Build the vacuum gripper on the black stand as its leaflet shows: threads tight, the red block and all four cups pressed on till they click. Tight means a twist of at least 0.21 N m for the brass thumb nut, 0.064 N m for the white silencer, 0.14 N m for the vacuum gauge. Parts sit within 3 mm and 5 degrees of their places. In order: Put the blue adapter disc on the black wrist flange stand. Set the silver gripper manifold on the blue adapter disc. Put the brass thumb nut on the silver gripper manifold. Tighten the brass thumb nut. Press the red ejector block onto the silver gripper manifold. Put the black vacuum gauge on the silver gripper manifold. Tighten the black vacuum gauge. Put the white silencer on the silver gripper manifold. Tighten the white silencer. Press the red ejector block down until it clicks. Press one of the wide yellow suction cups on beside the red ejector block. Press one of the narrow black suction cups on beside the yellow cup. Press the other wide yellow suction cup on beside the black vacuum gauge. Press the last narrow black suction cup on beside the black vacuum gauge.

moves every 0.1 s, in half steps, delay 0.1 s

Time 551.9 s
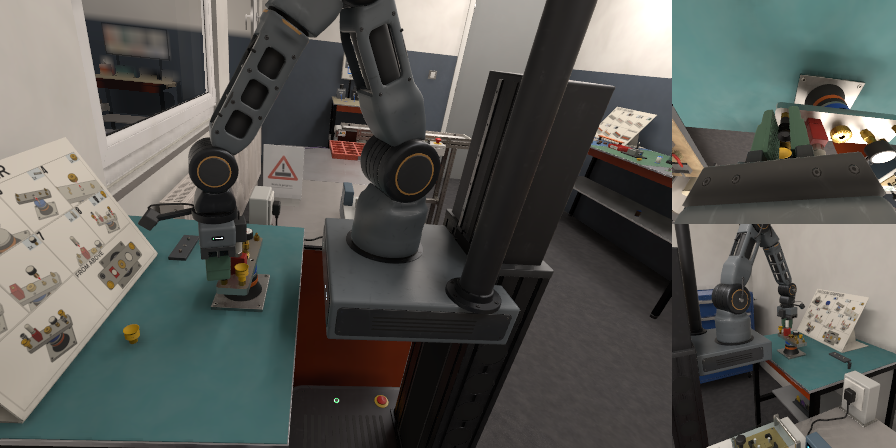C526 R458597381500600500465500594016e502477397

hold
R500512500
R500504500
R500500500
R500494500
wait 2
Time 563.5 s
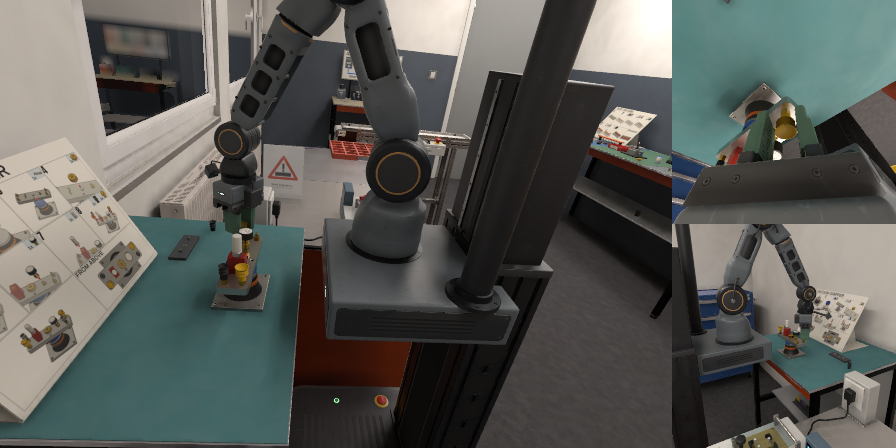C526 R458597423500600500549500587028e503475415

hold
hold
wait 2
R499472504500502500500
R493448513500506500500
R470464549500522500500
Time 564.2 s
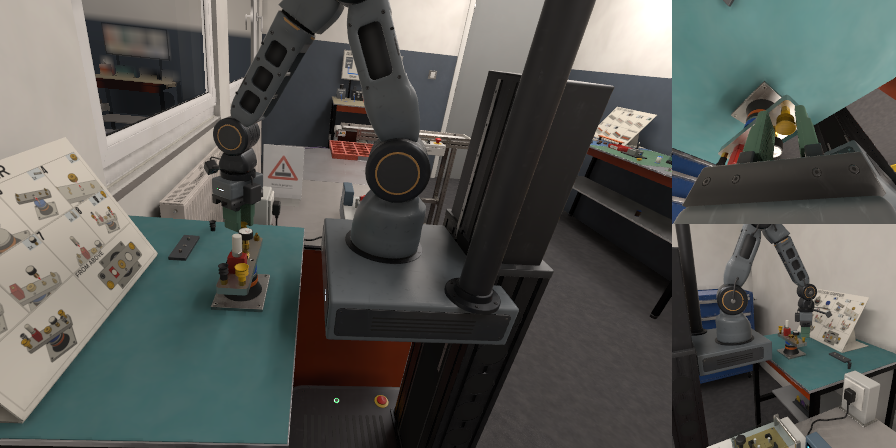C526 R457591424500600500551500586028e508474414

R445502585500538500503
R430530607500546500500
R431538608500546500500
R431542611500548500500
R430544610501548499503
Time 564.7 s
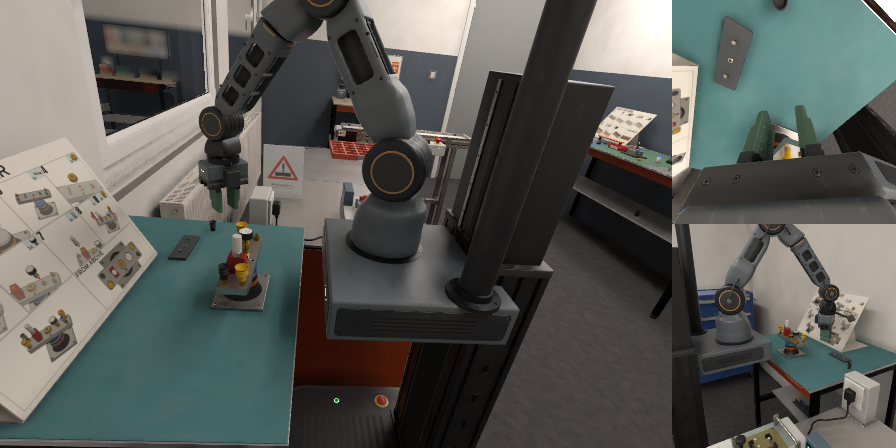C526 R440597449500600499579500561031e492483427

R431550605503546500500
R439552594501542501500
R459556563501528501500
R480554530501512501500
R495536509501504501500
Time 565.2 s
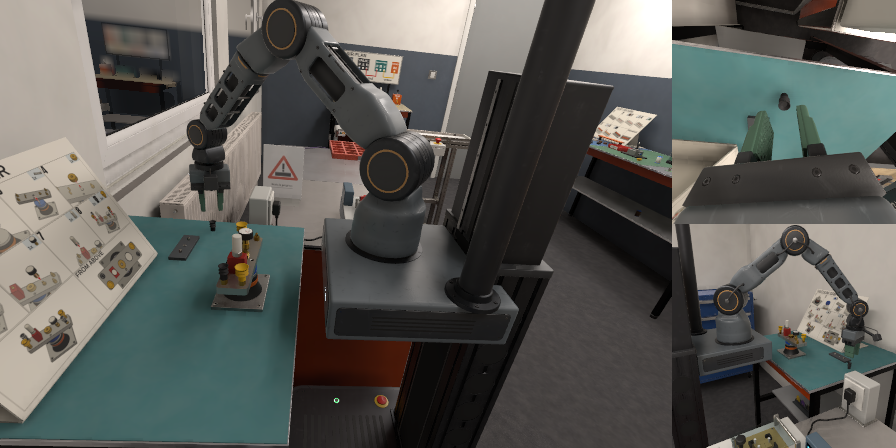C526 R428610468501600499594500535032e479499439

R499514501
hold
hold
hold
hold
hold
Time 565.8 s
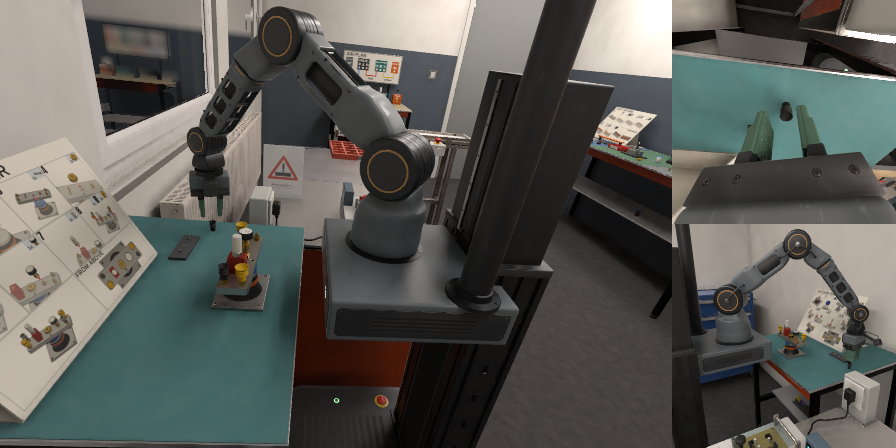C526 R427612468500600500594500535032e479500440

R497500500
hold
hold
hold
R503516500500500500497
R503534500
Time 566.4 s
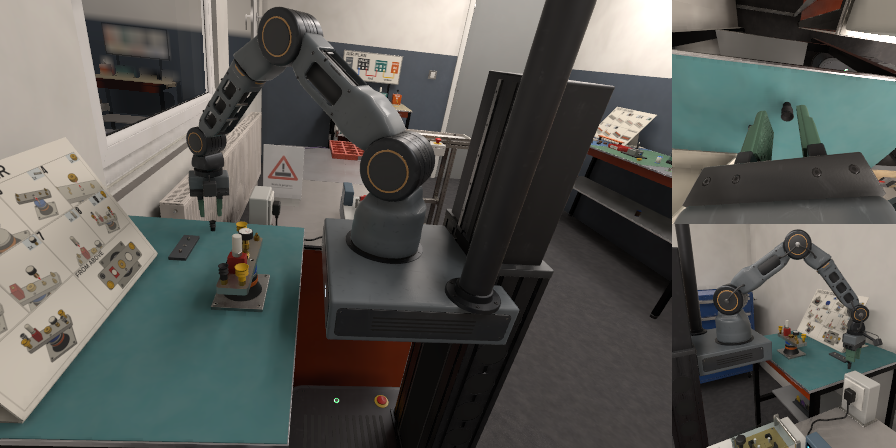C526 R427613468500600500594500535032e478501440

R503542500
R501536501
R500522500
hold
R500500500500500500497
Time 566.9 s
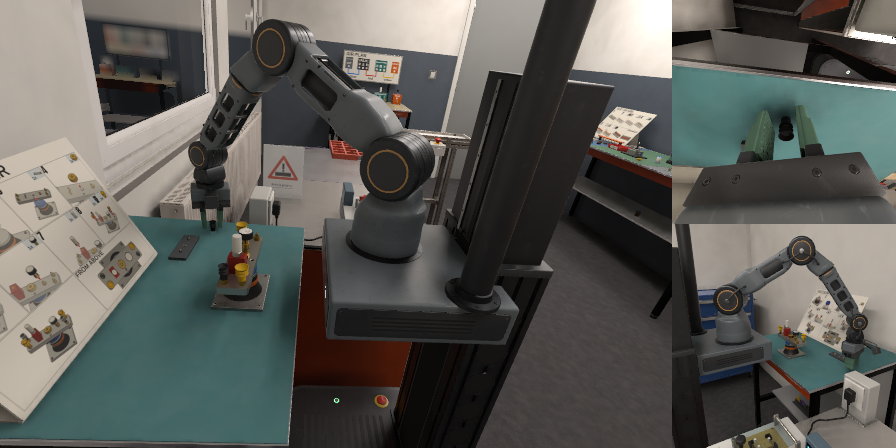C526 R428620468500600500594500535029e476505441

hold
hold
hold
R501500499500500500497
hold
R500500500500500500497
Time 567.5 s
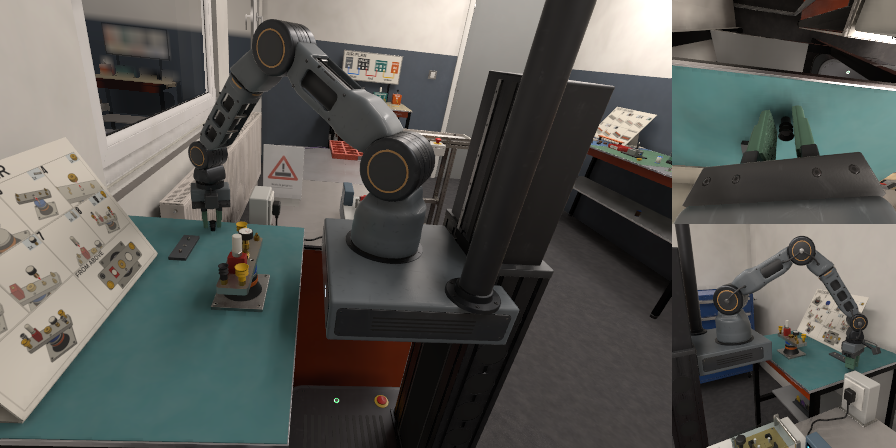C526 R428620468500600500594500535023e476505441

hold
R500500500500500500497
hold
R500500500500500500497
hold
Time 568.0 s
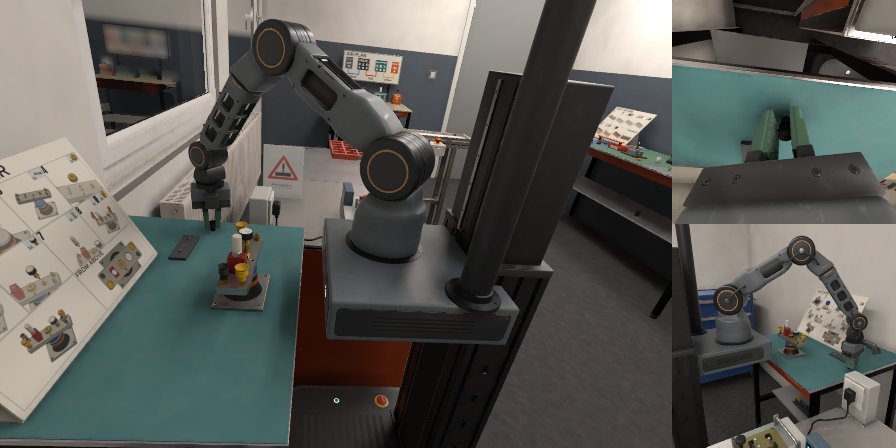C526 R428620468500600500594500535017e476505441

hold
R500500500500500500497
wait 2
R500472500
R504442496500504500500
R523420472500522500500
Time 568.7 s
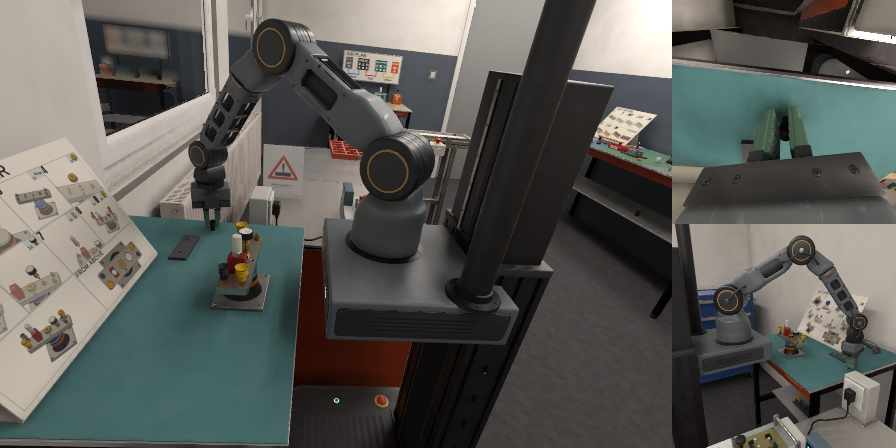C526 R428617469500600500594500534014e478501440

R547418448500544500500
R567428426500562500500
R578444414500572500500
R581454408499576499500
R583456405499578499500
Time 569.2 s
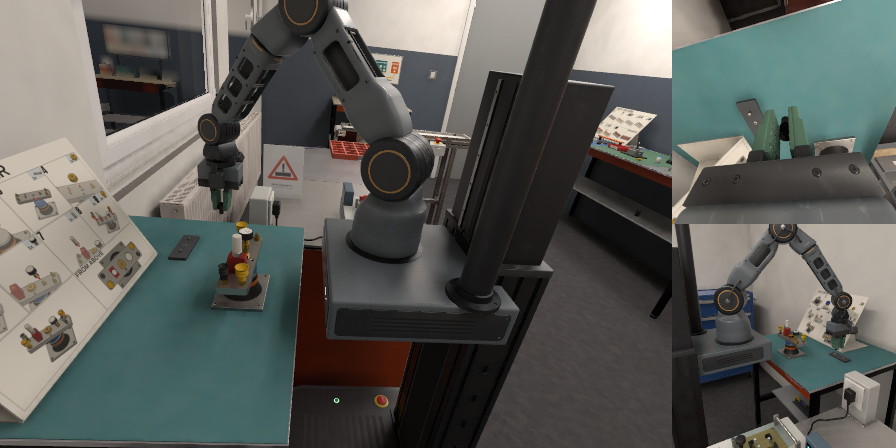C526 R440600455499600500600501494014e491485430

R585456407499578499500
R584458408499578499500
R581466411499576499500
R573480420499568499500
R548508446499546499500
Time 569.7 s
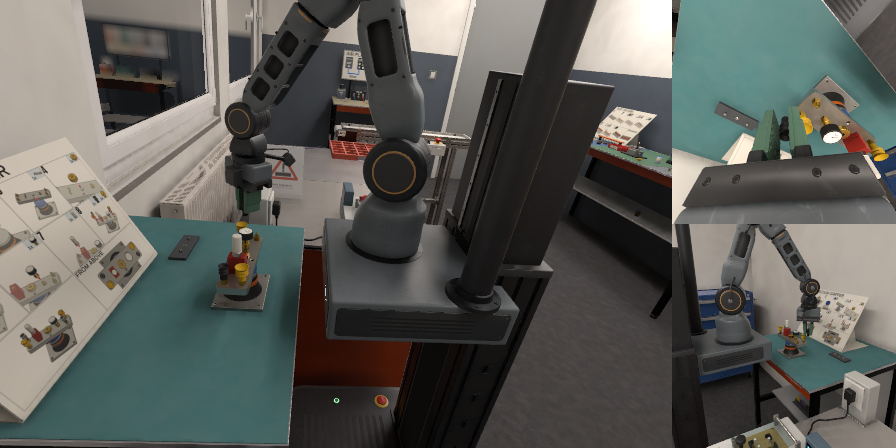C526 R462588431500600500573500432014e513472416

R521532478499520499500
R504536496
R501526499
R501512499500500500500
hold
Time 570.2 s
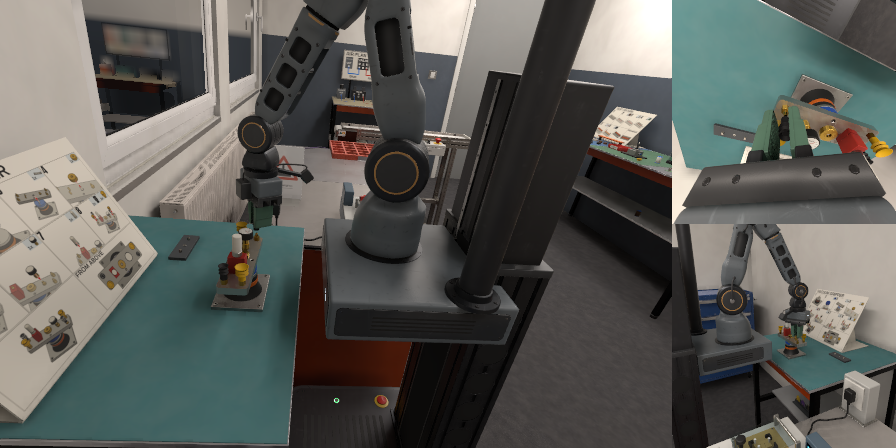C526 R469594424500600500557500418015e513472414

hold
hold
R500504500500500500508
R501508501
R501512501
R500514500
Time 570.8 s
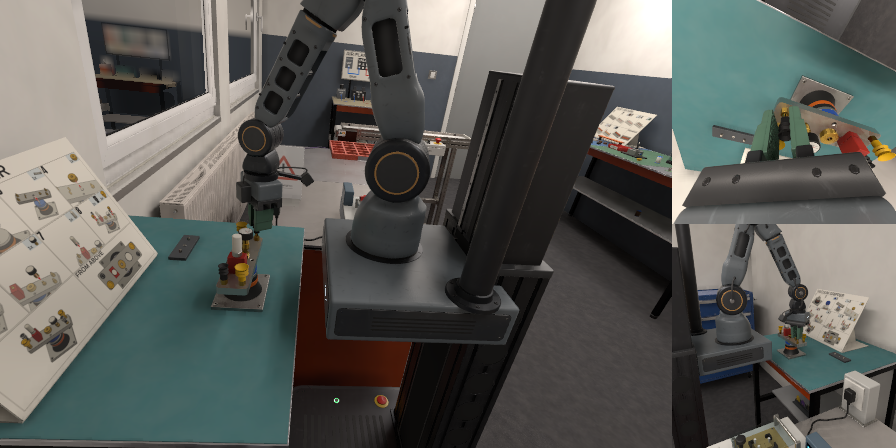C526 R469595424500600500557500418016e512472414

hold
hold
hold
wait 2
R500502500500500500490
R500504500
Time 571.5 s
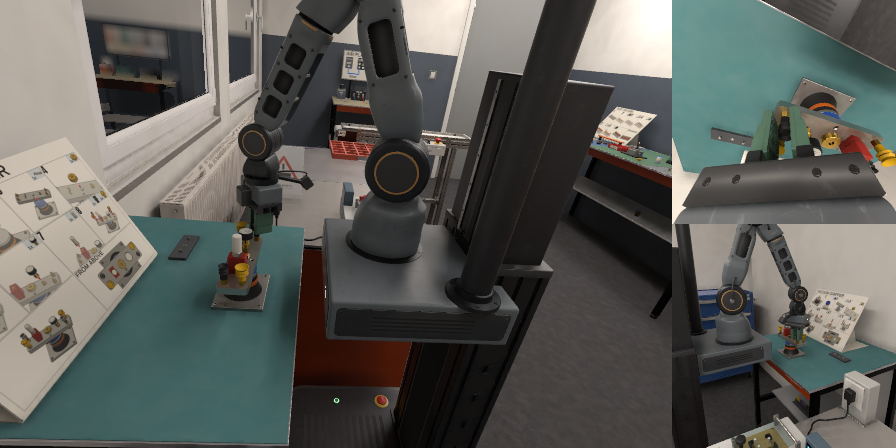C526 R469597424500600500557500418017e510473415

R500508500
R500512500
R500516500
R500518500
R500518500
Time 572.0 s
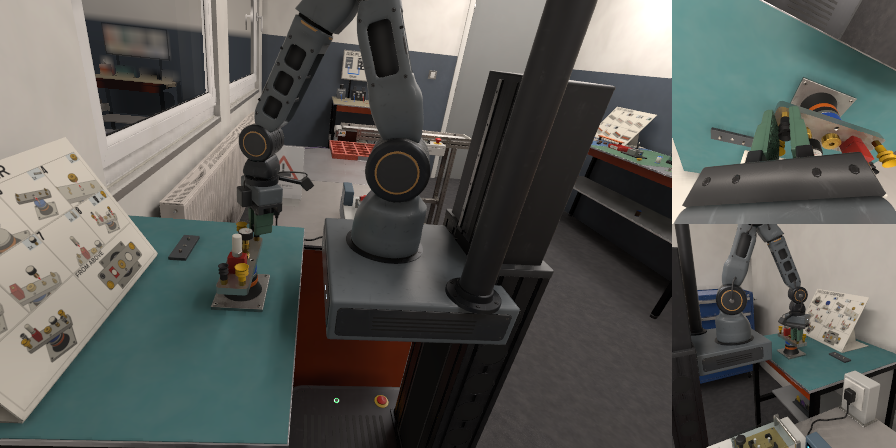C526 R469597424499600500557500418016e510473415

R500520500
hold
hold
R500512500
R501506501
R501500501
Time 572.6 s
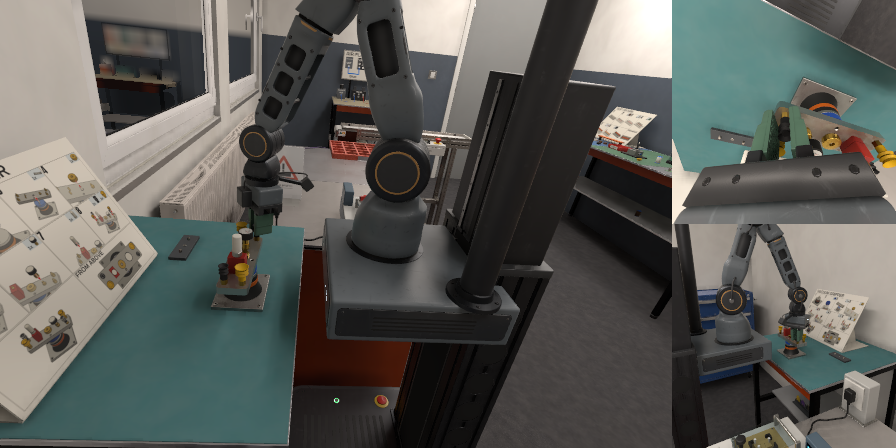C526 R468597424499600499557500418016e510473415

R500494500
hold
R500494500
hold
hold
R500494500500500500510
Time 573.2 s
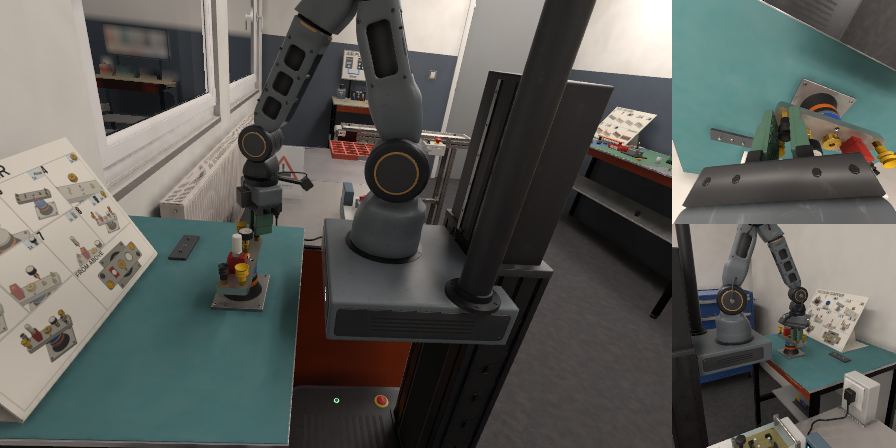C526 R469597424500600500557500418016e510473415

R500494500500500500506
hold
hold
hold
hold
hold
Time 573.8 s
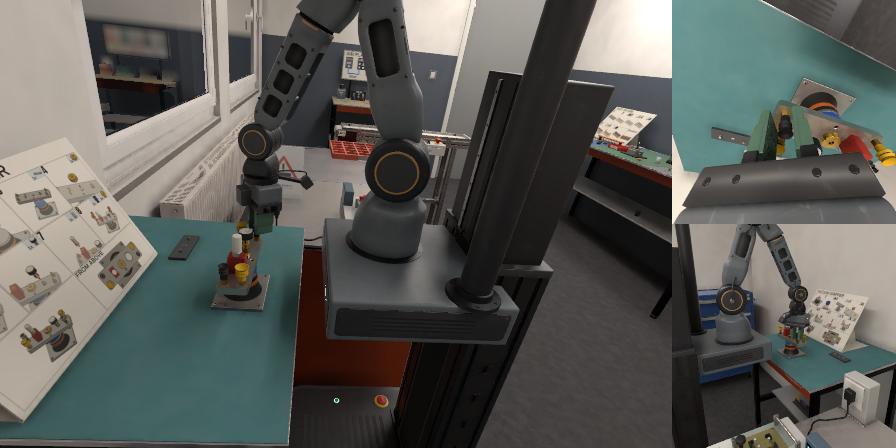C526 R468596424500600500557500418022e510473415

hold
hold
R500478500
R500450500500500500508
R503420500
R506404500500500500540
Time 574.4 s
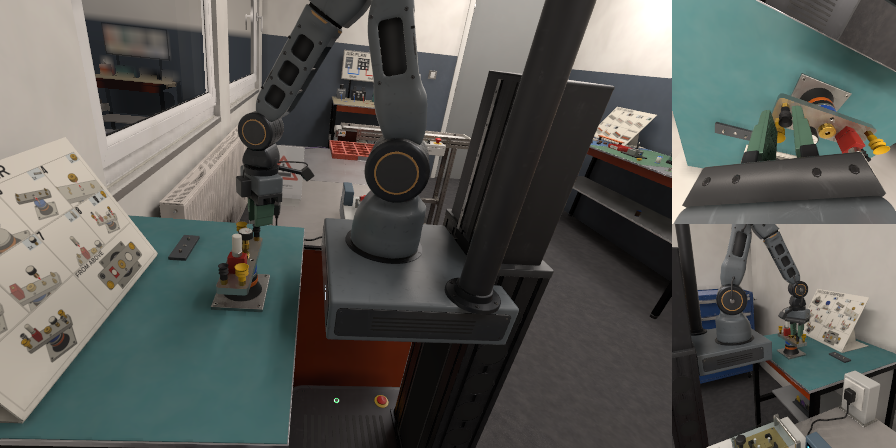C526 R469587424500600500557500418022e520470412

R517400502500500500540
R531412502499500499540
R537434502499500499540
R533458500501500499540
R518482501501500499536
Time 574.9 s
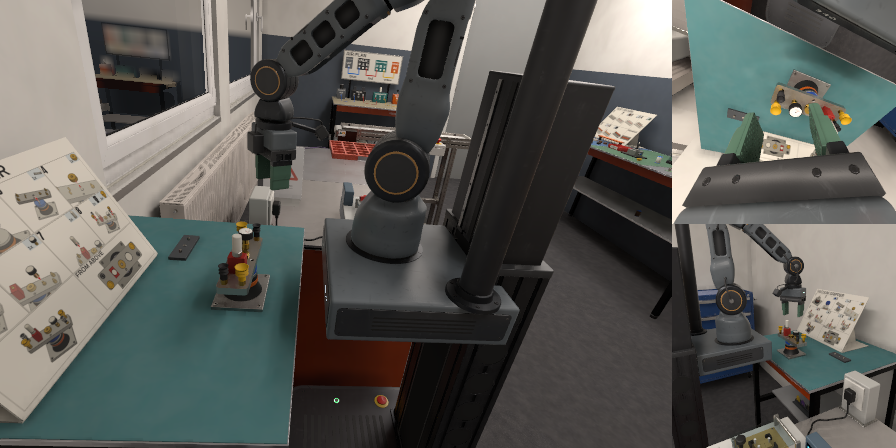C526 R475568424500600500557500418062e541469408

hold
hold
hold
hold
hold
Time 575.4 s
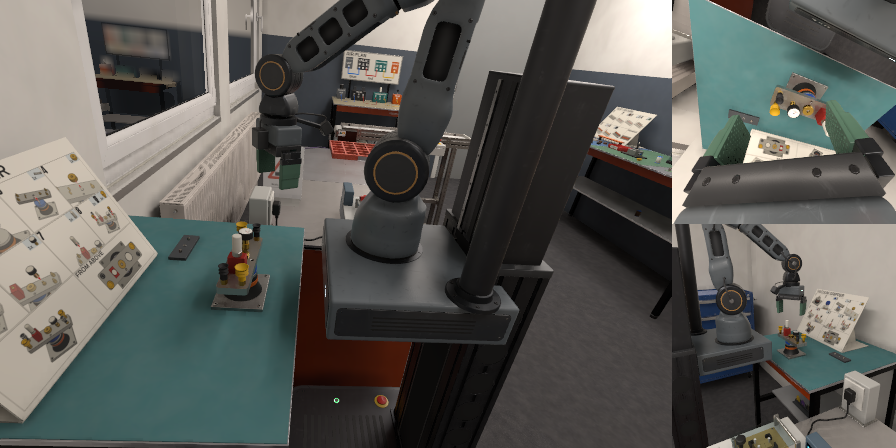C526 R476566424500600500557500418094e545470407

hold
hold
hold
hold
hold
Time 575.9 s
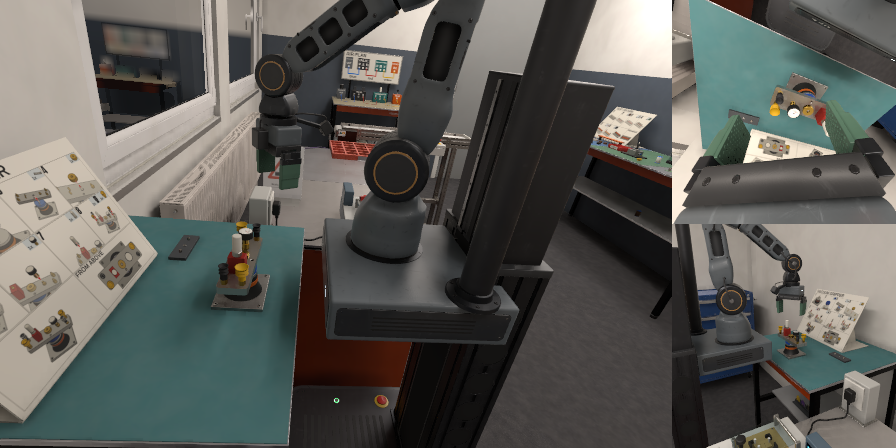C526 R476566424500600500557500418094e545470407

hold
hold
hold
hold
hold
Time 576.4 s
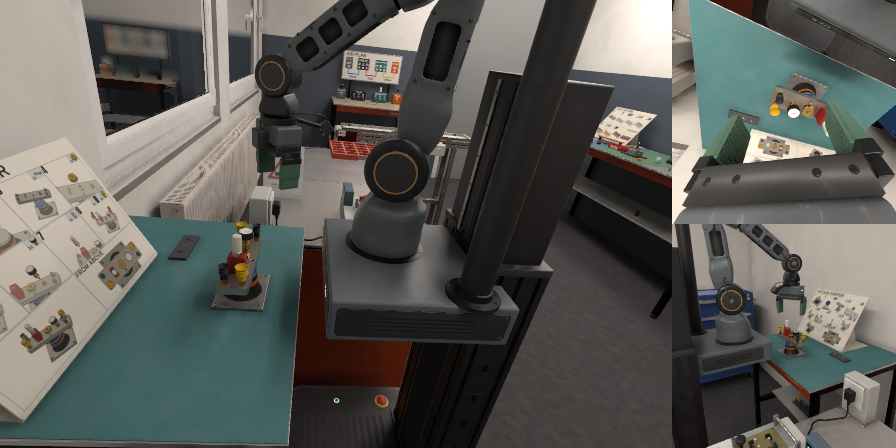C526 R476566424500600500557500418094e545470407

done
